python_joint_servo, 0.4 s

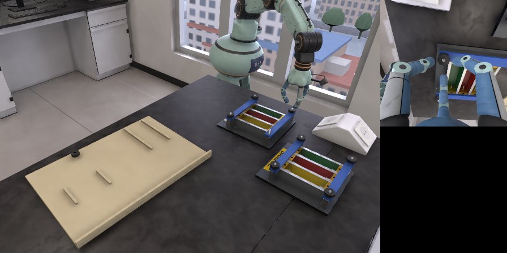R joints 40 61 46 3 70 72, 527 -440 115, 0 0 -100, -37 -93 0, 40, tips 0 -28 146, 25 14 146, -24 14 146. Torso joints 322. Base. Camera 909 -1505 733, -55 61 -58, 74 67 0
arm.servo_j([0.693, 1.066, 0.802, 0.044, 1.221, 1.248])
arm.gripper.move(0.040)
arm.move_thumb(0.000, -0.028, 0.146)
arm.move_index(0.025, 0.014, 0.146)
arm.move_middle(-0.024, 0.014, 0.146)
torso.move(0.322)
base.move(0.000, 0.000, 0.000)

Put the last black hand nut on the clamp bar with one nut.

arm.servo_j([0.695, 1.055, 0.818, 0.046, 1.216, 1.245])
base.move(-0.004, 0.000, 0.000)
